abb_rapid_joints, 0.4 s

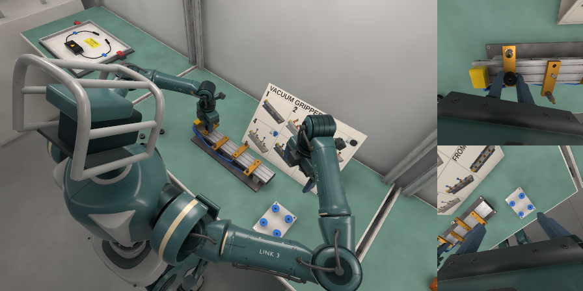R joints 119 71 -95 109 -74 108 -107, 386 -350 276, 0 0 -100, -55 -83 0, 110. L joints 92 25 -98 89 -88 83 43, 487 81 96, 0 0 -100, -36 -93 0, 27. Torso joints 418. Base. Camera -68 -392 923, 48 36 -80, 60 -80 0
T_ROB_R: MoveAbsJ [118.5,71.4,-95.1,108.9,-74.0,107.5,-106.9], vmax, fine, tool0;
T_ROB_R: g_MoveTo 110.0;
T_ROB_L: MoveAbsJ [91.7,24.7,-97.6,89.0,-88.1,83.1,42.9], vmax, fine, tool0;
T_ROB_L: g_MoveTo 26.8;
Set_torso [418.0];
Set_base [0.0,0.0,0.0];

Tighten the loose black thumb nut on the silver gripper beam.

T_ROB_R: MoveAbsJ [118.6,71.4,-95.1,108.9,-74.0,107.6,-106.9], vmax, fine, tool0;
T_ROB_L: MoveAbsJ [91.1,24.7,-96.6,89.0,-88.9,83.9,-13.8], vmax, fine, tool0;
T_ROB_L: g_MoveTo 0.0;
